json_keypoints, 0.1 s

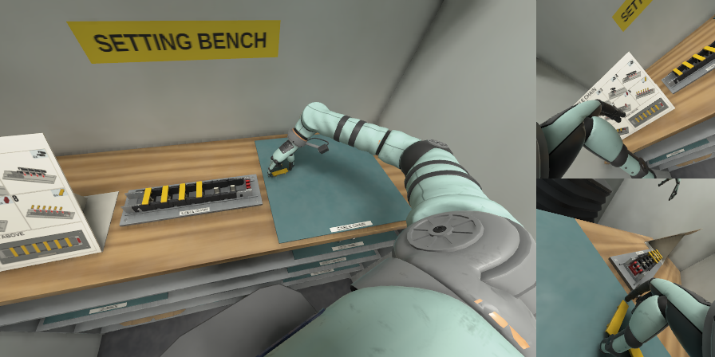R 465 -308 24, 0 0 -100, 9 100 0, 45, tips 13 0 105, 13 78 105, 6 36 63. L 323 340 265, -1 0 -100, -100 -1 1, 81, tips 13 10 103, 18 -89 104, 3 -90 105. Base. Head -29 47. Camera 107 -38 540, 53 -33 -78, -48 -87 4
{"right": {"points": [465.5, -307.9, 143.8, 462.0, -340.2, 23.9, 467.9, -275.6, 23.8], "thumb": [12.9, -0.2, 104.7], "index": [12.8, 78.3, 105.3], "middle": [5.6, 36.3, 62.5]}, "left": {"points": [323.5, 339.2, 384.6, 272.4, 339.2, 265.0, 373.0, 340.2, 264.3], "thumb": [12.7, 10.3, 103.3], "index": [17.8, -89.0, 104.3], "middle": [3.5, -89.5, 105.2]}, "base": [0.0, 0.0, 0.000], "head": [-0.506, 0.821]}

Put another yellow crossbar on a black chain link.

{"right": {"points": [465.5, -307.9, 144.0, 462.7, -332.4, 24.0, 467.2, -283.5, 23.9], "thumb": [12.8, 11.1, 104.7], "index": [12.7, 66.5, 105.3], "middle": [5.7, 36.3, 61.8]}, "left": {"points": [323.5, 339.1, 384.7, 272.4, 339.0, 265.0, 373.0, 340.0, 264.4]}}
